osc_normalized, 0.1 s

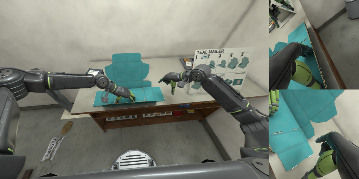R 495 -240 909, 7 4 -100, 82 57 9, 71, tips 15 -12 123, 15 105 124, 6 43 74, -10 40 66, -21 39 60. L 439 35 839, -1 1 -100, -7 100 1, 96, tips 15 13 123, 21 -107 124, 4 -106 126, -13 -107 122, -28 -104 102. Base. Head -4 49. Camera 102 -7 1353, 66 -4 -75, -7 -100 0

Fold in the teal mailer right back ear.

[-0.002, 0.000, 0.001, 0.000, 0.000, 0.000, -0.48, 0.000, 0.000, 0.000, 0.000, 0.000, 0.000, 0.000, 0.000, 0.000, 0.000, 0.000, 0.000, 0.000, 0.000, 0.000, -0.002, 0.003, 0.003, 0.001, 0.005, 0.000, -1.00, 0.000, 0.000, 0.000, 0.000, 0.000, 0.000, 0.000, 0.000, 0.000, 0.000, 0.000, 0.000, 0.000, 0.000, 0.000, -0.015, 0.000, 0.000, 0.000, 0.000]
